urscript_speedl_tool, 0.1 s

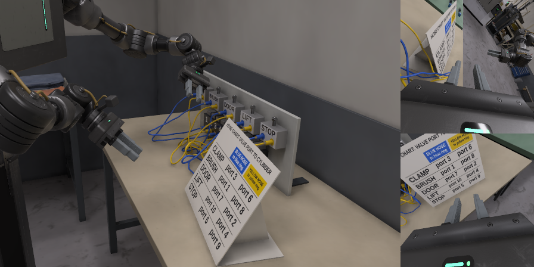R -161 429 920, 76 64 -7, -9 0 -100, 30. L -11 364 1260, 2 37 -93, -84 -50 -22, 30. Base. Camera 687, 1 37 93, 100 -3 0

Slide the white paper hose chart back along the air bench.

speedl(in_tool([0.000, 0.000, 0.000, 0.00, 0.00, 0.00]), a=5) # right
rq_move(185) # right
speedl(in_tool([-0.010, 0.046, -0.006, 0.00, 0.00, 0.00]), a=5) # left
rq_move(186) # left
set_base([0.000, 0.000, 0.00])
